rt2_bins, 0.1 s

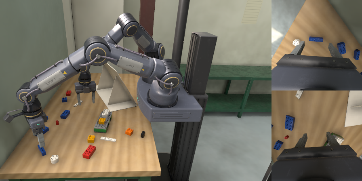R 476 23 893, 0 0 -100, -95 -32 0, 69. L 633 322 876, 0 0 -100, 60 -80 0, 85. Base. Camera 272 997 1439, -7 -90 -43, -100 6 4

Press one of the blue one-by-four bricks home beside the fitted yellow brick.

0 135 122 127 128 128 140 88 128 128 128 128 128 128 57 128 128 128
